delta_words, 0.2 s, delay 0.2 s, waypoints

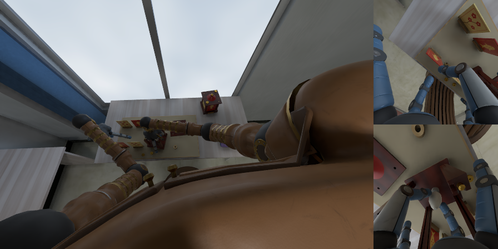R -263 1007 364, 0 100 0, -99 0 -16, 37, tips 0 -28 178, 123 0 174, -1 29 178, -123 0 173. L -559 876 305, 0 100 0, -4 0 100, 24, tips 0 22 179, 145 0 158, 0 -21 179, -145 0 158. Camera 1846, 0 90 44, 100 0 0

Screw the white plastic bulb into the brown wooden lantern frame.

R near 1 tipaway 0 close 2t500502501i523500484m501497501r478500484 L right 0 close 1t500500500i500500500m500500500r500500500
